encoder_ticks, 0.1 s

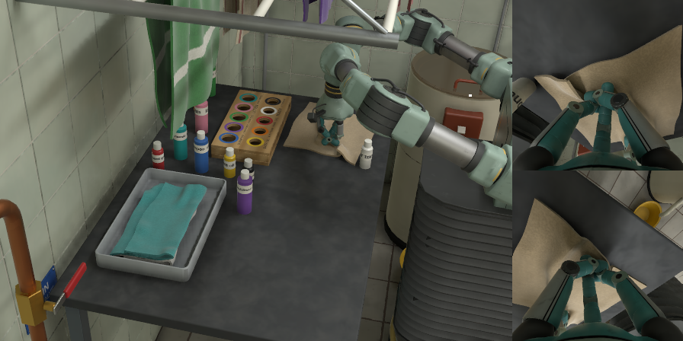R joints 101 39 -86 96 -124 124 15, 512 -206 11, 0 0 -100, -100 -1 0, 18, tips 0 9 136, -23 5 134, -3 -17 139. L joints 114 6 -106 79 -95 99 38, 512 -23 16, 0 0 -100, 100 1 0, 22, tips 0 -15 136, -25 -5 132, 0 17 140. Torso joints 54. Base. Camera 342 1556 1027, 19 -80 -57, -97 -25 3
3197,2488,1069,3139,641,3458,2214,18,0,9,136,-23,5,134,-3,-17,139,3342,2116,846,2948,969,3174,2484,22,0,-15,136,-25,-5,132,0,17,140,54,0,0,2048

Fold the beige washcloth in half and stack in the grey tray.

3197,2488,1069,3139,641,3458,2214,42,0,19,130,-31,-18,115,31,-17,114,3342,2115,846,2947,969,3175,2484,47,0,-24,129,-30,17,117,32,19,113,54,0,0,2048
